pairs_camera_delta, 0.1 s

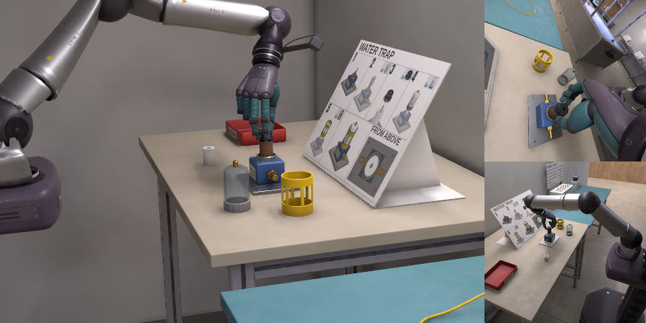R 49 -64 1671, 3 96 26, -35 26 -90, 31, tips 15 23 124, 24 69 126, 7 70 125, -10 40 66, -21 39 59. Base. Camera 494, -3 -96 -26

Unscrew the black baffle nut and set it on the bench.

grip=-9 thumb thumb_x=+0 thumb_y=+4 thumb_z=+0 index index_x=+0 index_y=-6 index_z=+0 middle middle_x=+0 middle_y=-5 middle_z=+0 ring ring_x=+0 ring_y=+0 ring_z=+0 little little_x=+0 little_y=+0 little_z=+0
